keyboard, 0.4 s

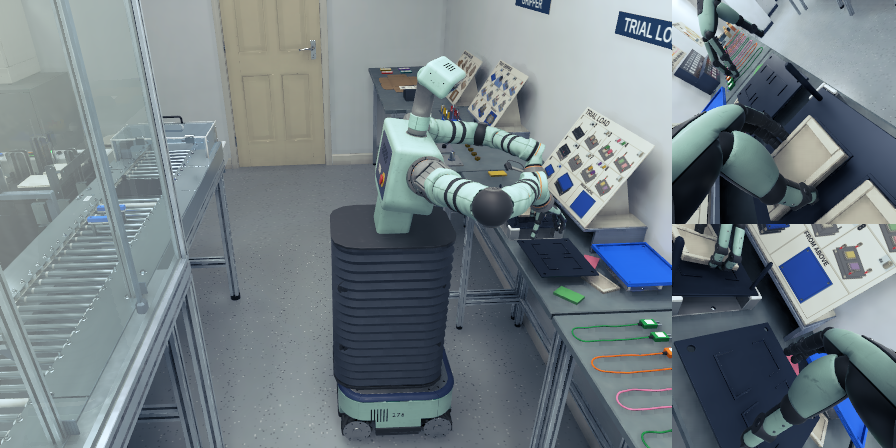R 605 763 1354, -1 100 0, 91 1 41, 81, tips 13 -10 103, 18 89 104, 3 90 105. L 639 804 1583, -1 100 -1, -1 1 100, 53, tips 13 -5 105, 18 -70 105, 3 -71 105. Base. Camera 877, -1 47 88, 100 3 0

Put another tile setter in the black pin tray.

L> f3 s5 x15
